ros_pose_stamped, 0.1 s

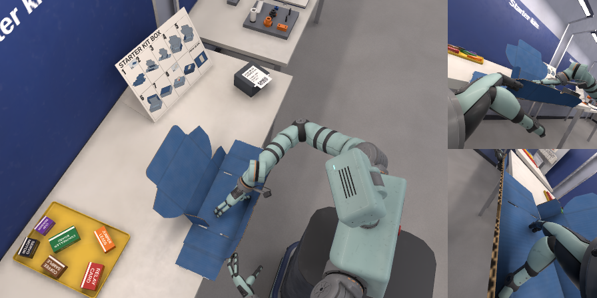R 492 -8 798, 2 1 -100, 58 81 2, 81, tips 14 -31 89, 18 110 90, 3 111 91. L 369 175 835, 7 -97 -22, -97 -1 -24, 81, tips 13 11 103, 18 -85 105, 3 -89 105. Base. Camera 321 509 2137, 19 -47 -86, -92 -38 0
right_pose: {position: {x: 0.4921, y: -0.0077, z: 0.7977}, orientation: {x: 0.304, y: 0.953, z: 0.010, w: 0.007}}
right_gripper: {position: 0.0806}
right_thumb: {thumb_x: 0.0140, thumb_y: -0.0306, thumb_z: 0.0886}
right_index: {index_x: 0.0182, index_y: 0.1103, index_z: 0.0898}
right_middle: {middle_x: 0.0034, middle_y: 0.1111, middle_z: 0.0908}
left_pose: {position: {x: 0.3688, y: 0.1753, z: 0.8352}, orientation: {x: 0.501, y: -0.600, z: 0.505, w: 0.365}}
left_gripper: {position: 0.0806}
left_thumb: {thumb_x: 0.0128, thumb_y: 0.0106, thumb_z: 0.1032}
left_index: {index_x: 0.0178, index_y: -0.0855, index_z: 0.1054}
left_middle: {middle_x: 0.0030, middle_y: -0.0892, middle_z: 0.1054}
base: {forward: 0.0000, left: 0.0000, turn_left: 0.000}

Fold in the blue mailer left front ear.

right_pose: {position: {x: 0.4925, y: -0.0077, z: 0.7901}, orientation: {x: 0.305, y: 0.952, z: 0.003, w: 0.002}}
right_thumb: {thumb_x: 0.0170, thumb_y: -0.0276, thumb_z: 0.0917}
right_middle: {middle_x: 0.0023, middle_y: 0.1047, middle_z: 0.0952}
left_pose: {position: {x: 0.3869, y: 0.1734, z: 0.8405}, orientation: {x: 0.492, y: -0.611, z: 0.505, w: 0.360}}
left_thumb: {thumb_x: 0.0133, thumb_y: 0.0105, thumb_z: 0.1030}
left_index: {index_x: 0.0180, index_y: -0.0887, index_z: 0.1043}
left_middle: {middle_x: 0.0030, middle_y: -0.0895, middle_z: 0.1054}
